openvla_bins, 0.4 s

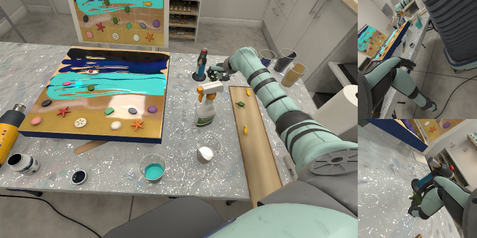R 156 -173 790, -4 56 83, -60 -68 43, 9, tips 14 24 90, 15 54 92, 5 36 57. L -586 346 347, 1 60 80, -66 61 -45, 81, tips 13 16 100, 18 -95 101, 3 -95 102. Base. Head -25 50. Camera 610, 5 -56 -83

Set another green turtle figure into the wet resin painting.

130 118 110 128 126 127 23 128 128 128 128 128 128 128 128 128 128 128 128 128 128 128 255 128 128 128 128 128 128 128 128 128 128 128 128 128 128
